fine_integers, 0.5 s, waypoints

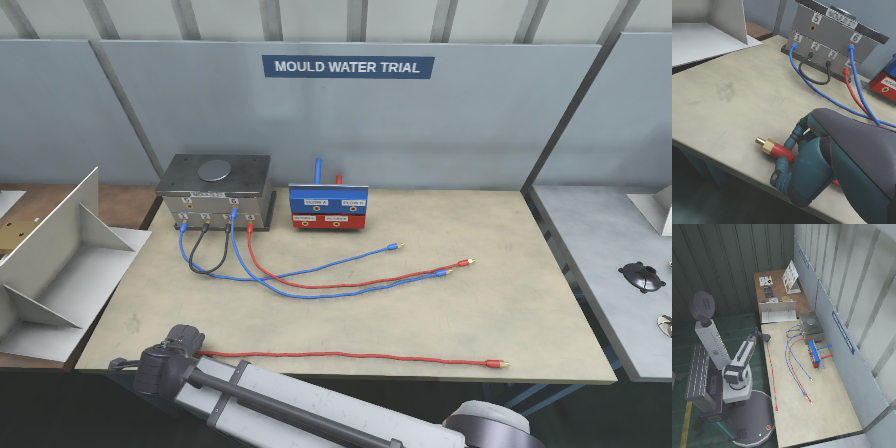R 318 566 11, -7 28 -96, 100 -2 -8, 0, tips 18 35 105, 19 60 102, 7 32 72, -8 29 65, -17 31 56. Base. Camera 31 175 822, 66 1 -75, 2 -100 0
31791,56559,1099,-20679,-20008,-2158,0,1774,3519,10503,1905,5984,10213,685,3209,7193,-814,2862,6505,-1663,3070,5621,0,0,0

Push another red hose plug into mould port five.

36744,57834,5670,-21903,-15878,-1558,0,2084,5974,8433,2340,4008,8846,684,3268,7086,-824,2859,6281,-1619,3069,5673,4,-48,0
